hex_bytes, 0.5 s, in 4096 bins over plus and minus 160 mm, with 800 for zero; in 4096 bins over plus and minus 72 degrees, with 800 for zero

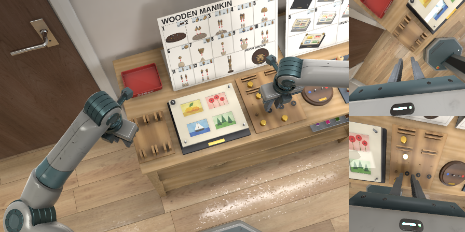R 286 1169 469, 0 100 0, 96 0 28, 27. L -211 1041 312, 0 100 0, 91 0 -40, 29. Base. Camera 1233, -5 94 35, 100 5 0

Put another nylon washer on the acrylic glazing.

80980495D800800800C9B800800800800800800C69800800800
